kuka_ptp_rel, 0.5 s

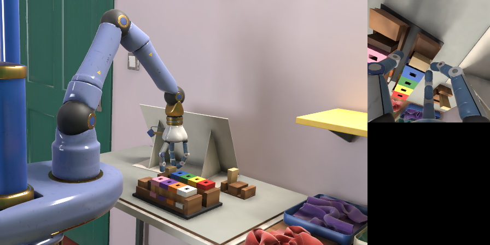R joints -24 29 -31 119 18 36 -18, 457 -36 108, 0 -8 -100, 100 0 0, 43, tips 0 -64 147, 11 6 147, -10 6 146. Torso joints 574. Base. Camera -642 -1041 574, 73 65 -20, 67 -74 6

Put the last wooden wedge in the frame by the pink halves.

PTP_REL {A1 -0.64, A2 -1.08, A3 -0.76, A4 -0.62, A5 -0.98, A6 1.65, A7 0.78}
SET_thumb({thumb_x 0.0, thumb_y 0.5, thumb_z -0.1})
